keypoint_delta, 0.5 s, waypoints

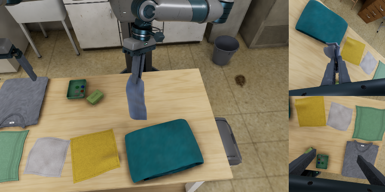R -501 552 479, 0 100 0, -100 0 -7, 128. L -46 588 493, -14 92 -36, -63 -37 -68, 8. Camera 917, -2 82 58, 100 2 0

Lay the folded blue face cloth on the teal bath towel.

R500500500 L520503349471498518478494491
